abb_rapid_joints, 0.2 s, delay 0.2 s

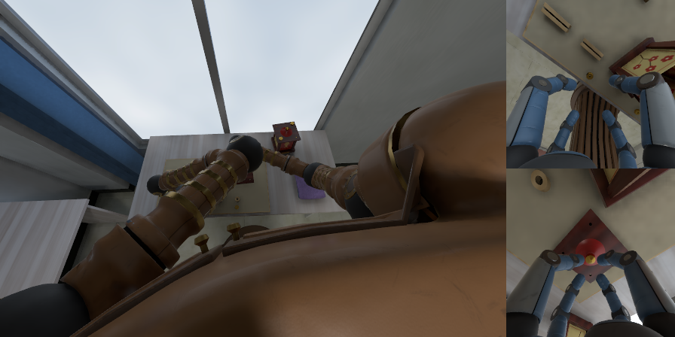R joints 46 29 -90 83 29 -84 55, 585 -119 845, 0 0 -100, 97 -24 0, 40, tips 0 -30 179, 30 0 179, 0 30 178, -29 0 179. L joints -57 71 135 115 -49 -63 79, 448 248 926, 0 0 -100, 91 -41 0, 88, tips 0 59 179, 49 0 179, 0 -48 179, -48 0 179. Torso joints 623. Camera 95 -24 1846, 41 -15 -90, -35 -94 0
T_ROB_R: MoveAbsJ [46.2,28.6,-89.9,83.3,28.5,-84.1,54.6], vmax, fine, tool0;
T_ROB_R: g_MoveTo 40.0;
T_ROB_R: Set_thumb [0.0,-30.0,179.1];
T_ROB_R: Set_index [30.0,0.1,178.8];
T_ROB_R: Set_middle [-0.2,29.6,178.5];
T_ROB_R: Set_ring [-29.4,0.1,178.5];
T_ROB_L: MoveAbsJ [-56.6,70.7,134.7,114.9,-48.9,-62.6,79.2], vmax, fine, tool0;
T_ROB_L: g_MoveTo 87.8;
T_ROB_L: Set_thumb [0.0,59.3,179.1];
T_ROB_L: Set_index [49.0,0.0,179.2];
T_ROB_L: Set_middle [-0.2,-48.1,178.9];
T_ROB_L: Set_ring [-47.9,0.0,178.9];
Set_torso [623.0];

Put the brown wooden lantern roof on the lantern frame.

T_ROB_R: MoveAbsJ [46.0,28.4,-89.8,82.5,28.3,-83.4,54.4], vmax, fine, tool0;
T_ROB_R: g_MoveTo 40.2;
T_ROB_R: Set_thumb [0.0,-29.7,178.7];
T_ROB_R: Set_index [30.1,0.1,178.3];
T_ROB_R: Set_middle [-0.2,29.9,178.7];
T_ROB_R: Set_ring [-29.8,0.1,178.7];
T_ROB_L: MoveAbsJ [-56.1,69.1,135.5,112.4,-47.9,-61.4,79.6], vmax, fine, tool0;
T_ROB_L: g_MoveTo 51.7;
T_ROB_L: Set_thumb [0.0,38.7,179.1];
T_ROB_L: Set_index [28.3,0.0,179.3];
T_ROB_L: Set_middle [-0.2,-29.1,179.0];
T_ROB_L: Set_ring [-28.9,0.0,178.9];
